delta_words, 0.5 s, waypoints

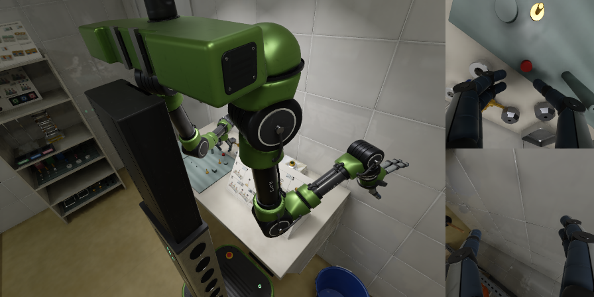R 537 644 543, 82 50 26, 43 -86 28, 126, tips 0 -75 146, 12 74 147, -12 74 147. L -94 887 1129, 8 99 8, -96 6 26, 43, tips 0 31 145, 12 -30 146, -12 -30 147. Base. Camera 939, -7 61 79, 99 12 0

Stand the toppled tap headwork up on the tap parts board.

R right 0t500500500i500500500m500500500 L right 19 up 16 away 22 tipaway 5 ccw 58 tipright 11 open 1t500500500i500499500m500499500 B500500500
